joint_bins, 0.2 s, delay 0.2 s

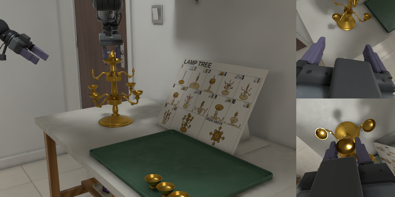R joints 14 -9 -29 70 12 -87 -16, 465 -15 247, 0 0 -100, 56 -83 0, 44. L joints 7 67 -62 99 -16 20 24, 309 238 275, 24 -77 -59, -95 -30 0, 94. Torso joints 781. Base. Camera -828 -702 450, 90 36 -25, 37 -93 -2

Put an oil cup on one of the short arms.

128 128 128 127 128 129 128 93 128 128 128 128 128 128 128 255 128 128 128 128
